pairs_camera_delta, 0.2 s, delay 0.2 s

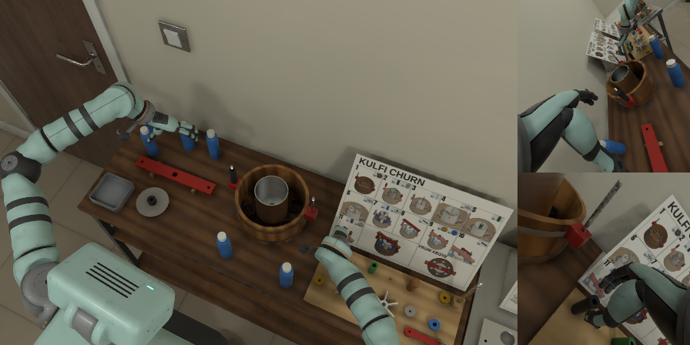R 221 209 1330, 4 50 86, 44 -78 44, 42, tips 13 12 104, 18 66 105, 3 66 105. L -239 -88 1287, 3 50 86, -100 6 0, 81, tips 13 26 94, 18 -105 94, 4 -105 95. Base. Camera 1352, -4 -50 -86

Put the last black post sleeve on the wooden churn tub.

R: position x=+2 y=+10 z=+21 rotation rx=+0.1 ry=+0.0 rz=+0.0 grip=-9 thumb thumb_x=+0 thumb_y=+5 thumb_z=+0 index index_x=+0 index_y=-3 index_z=+0 middle middle_x=+0 middle_y=-2 middle_z=+0 | L: position x=+0 y=+0 z=+0 thumb thumb_x=+0 thumb_y=+0 thumb_z=+0 index index_x=+0 index_y=+0 index_z=+0 middle middle_x=+0 middle_y=+0 middle_z=+0
